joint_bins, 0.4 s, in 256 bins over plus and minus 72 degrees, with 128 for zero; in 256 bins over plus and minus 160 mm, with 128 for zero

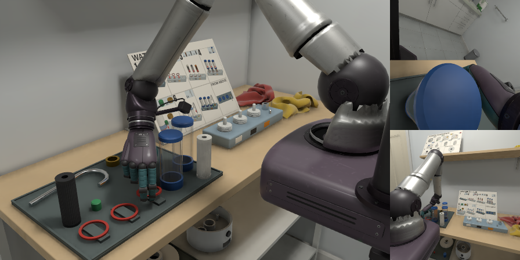R joints -3 50 14 98 26 55 -141, 414 181 35, 2 2 -100, -71 70 0, 44, tips 15 17 124, 24 76 125, 6 75 125, -10 42 56, -22 41 51. Torso joints 755. Base. Camera -124 648 484, 60 -70 -39, -76 -65 0

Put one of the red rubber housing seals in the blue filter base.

128 128 128 128 127 129 128 77 128 128 128 128 128 128 128 128 128 128 128 128 128 128 128 128 128 128 128
